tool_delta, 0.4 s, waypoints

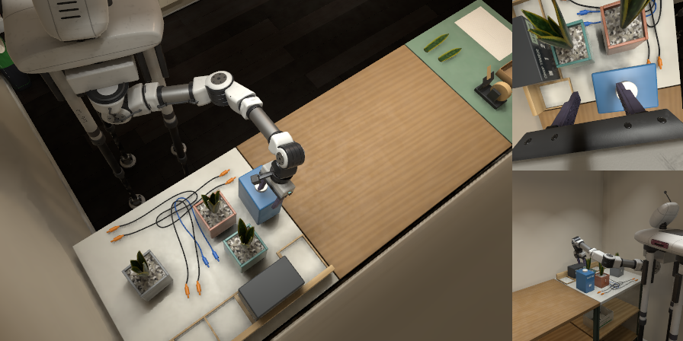R 85 1242 484, -22 96 -17, -58 1 81, 66. Base. Camera 1465, 3 91 42, 100 -4 0

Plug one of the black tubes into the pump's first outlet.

R523427537505522502509 B500500500
